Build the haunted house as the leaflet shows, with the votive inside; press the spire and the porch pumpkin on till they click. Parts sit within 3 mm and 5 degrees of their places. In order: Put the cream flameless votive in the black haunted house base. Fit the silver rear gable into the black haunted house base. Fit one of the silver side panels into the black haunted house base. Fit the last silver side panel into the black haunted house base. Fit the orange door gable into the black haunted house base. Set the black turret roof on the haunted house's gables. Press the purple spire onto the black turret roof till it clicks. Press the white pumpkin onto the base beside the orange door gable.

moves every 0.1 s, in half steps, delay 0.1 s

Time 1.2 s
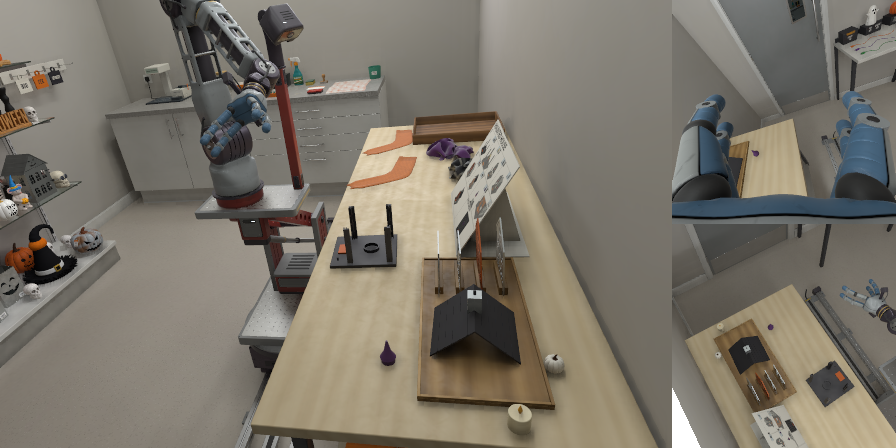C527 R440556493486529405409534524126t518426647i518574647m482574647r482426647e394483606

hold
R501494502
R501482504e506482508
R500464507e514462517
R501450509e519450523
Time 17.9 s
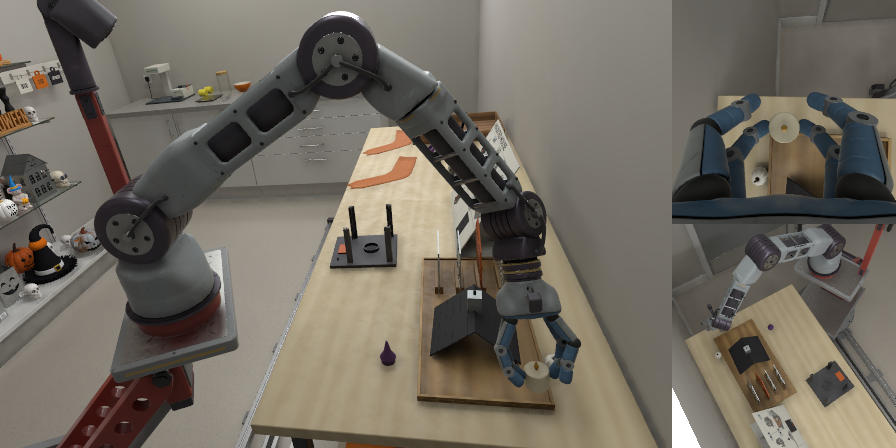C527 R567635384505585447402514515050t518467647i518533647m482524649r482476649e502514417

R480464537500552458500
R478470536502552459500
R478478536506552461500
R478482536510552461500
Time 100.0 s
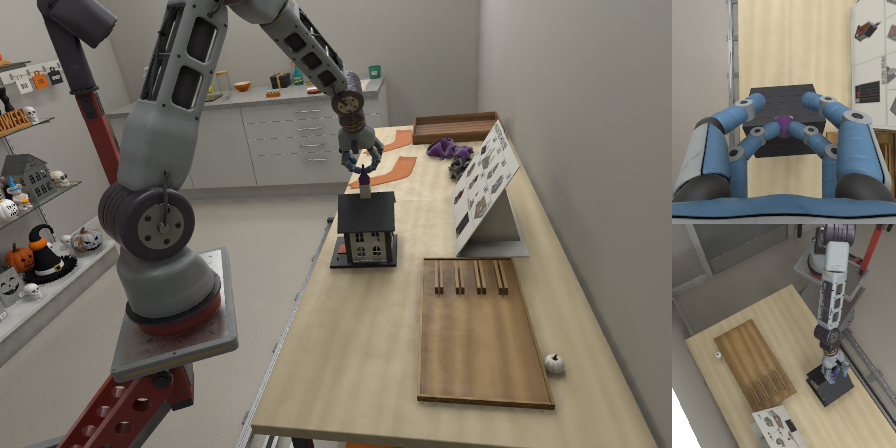C527 R507601541509587548599499484040t519472647i518528647m482511643r482488643e453480463

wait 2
Rt500492500i500508500m500503499r500497499
Rt500474500i500516501m500506498r500494498
Rt500481501i500516501m500507498r500493498
Rt500480499i500516500m500507498r500493498
Rt500483498i500516499m500512502r500488502
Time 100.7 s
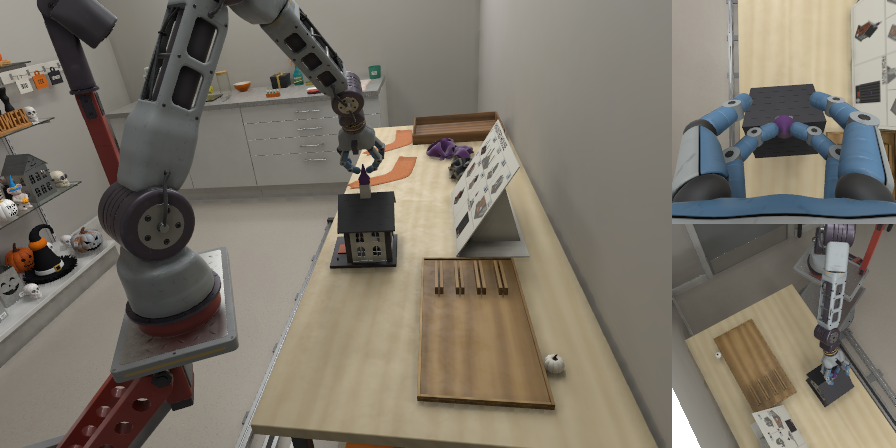C527 R507601541509587548599499484071t519453647i518540648m482516641r482484641e454480463

Rt500484498i500516498m500513503r500487503
Rt500488498i500516497m500508503r500492503
Rt500491499i500516497m500504503r500496503
Rt500493500i500512498m500502503r500498503
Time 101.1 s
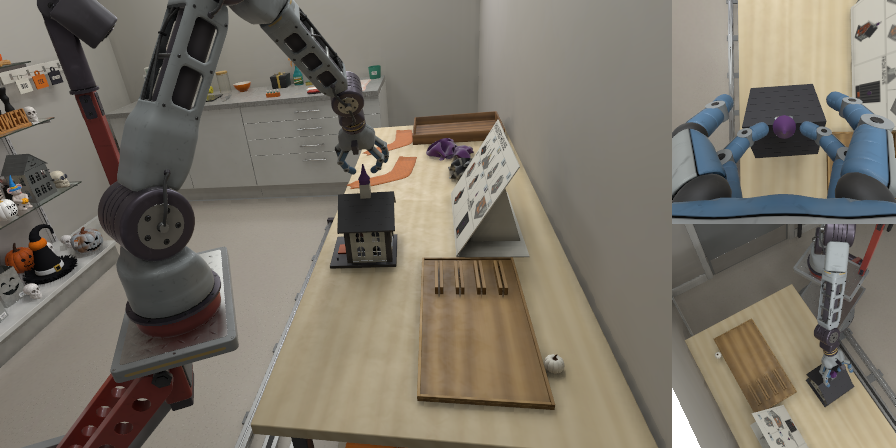C527 R507601541509587548599499484106t519435646i518558646m482528643r482472643e454480463

Rt500494499i500509498m500502502r500498502
Rt500493499i500507499
Rt500492498i500506499m500501501r500499501
R500498500t500493498i500505499
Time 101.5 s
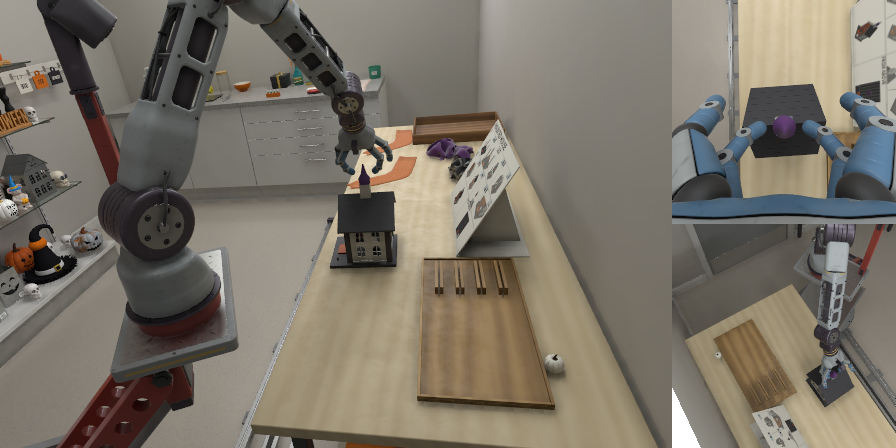C527 R507601541509587548599499484126t519427645i518570644m482530646r482470646e454480463

R500482500t500492497i500505499
R501462498t500492497i500505499
R511438483498496495500i500505499
R522432464495490488500t500494497i500505499
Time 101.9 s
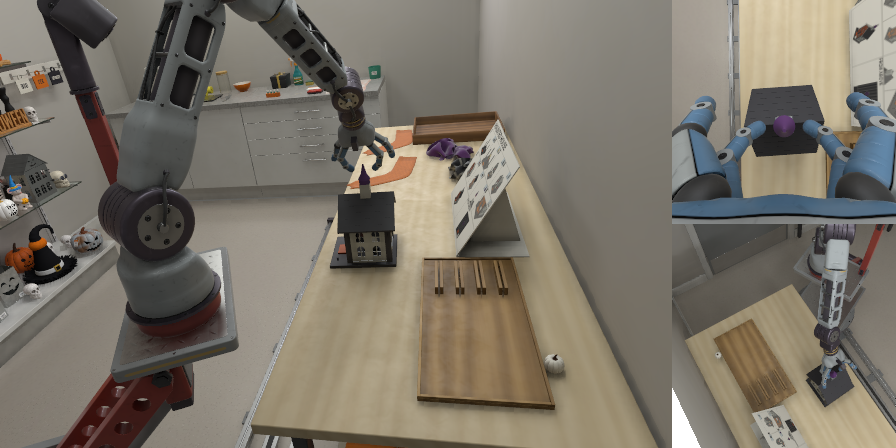C527 R507597541509587548599499484126t519416641i518577643m482531647r482469647e452479461

R539466434490482480500t500493496i500505499
R553516410485476475500t500493496i500505499
R561544398483472472500t500494497i500505498
R561548398480472472500t500497498i500506497
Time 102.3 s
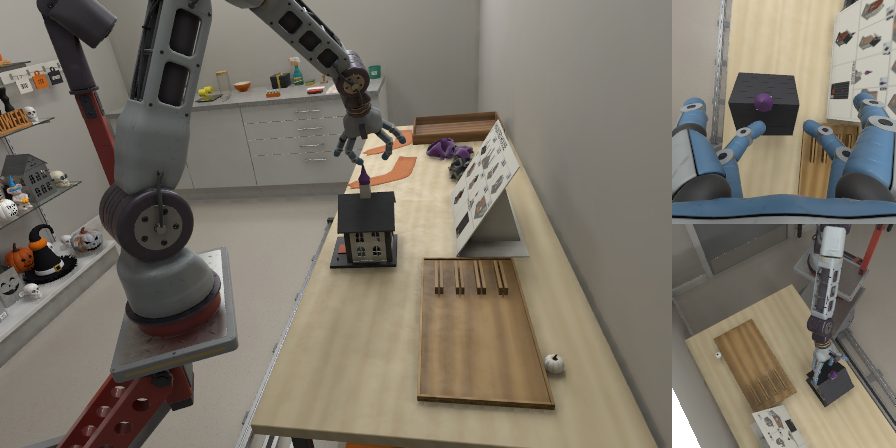C527 R514591528515588544599485496126t519407637i518584641m482531647r482469647e450475453

R561550398477472473500i500506497
R562550397477472475500t499500500i500506497
R561548398477472478500
R561550398476472481500
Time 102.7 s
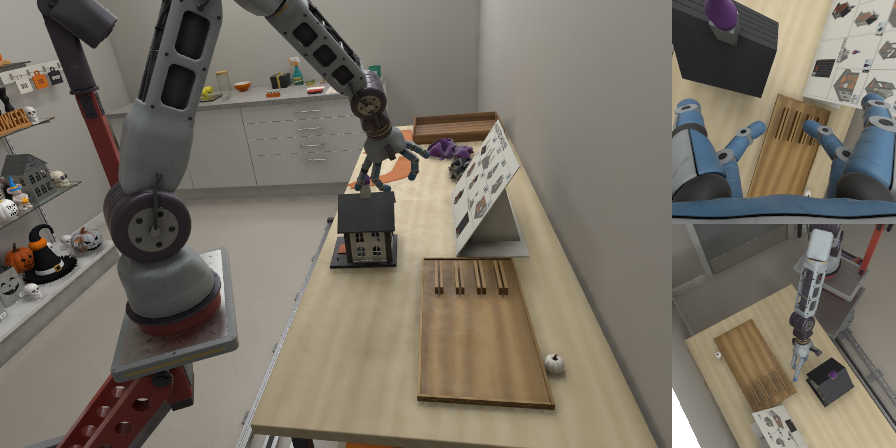C527 R528601507524590536593468520126t519405635i518591638m482531647r482469647e457477449

R561550398475470483500
R562548397475470483500
R562548397474470485500
R561550398472470489500t500501500
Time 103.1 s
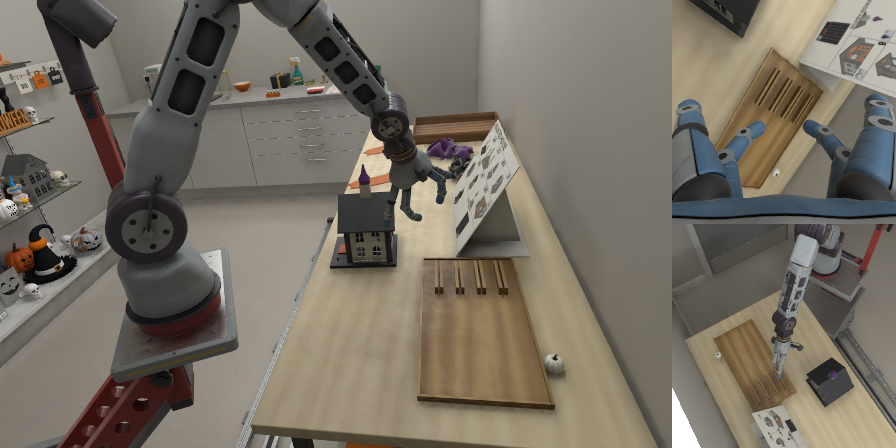C527 R541611486529592526581462544126t518405635i518593637m482531647r482469647e467481445

R561550398473470491500
R561550398475470492500
R562548397474470494500t500501500
R561548398475468497500
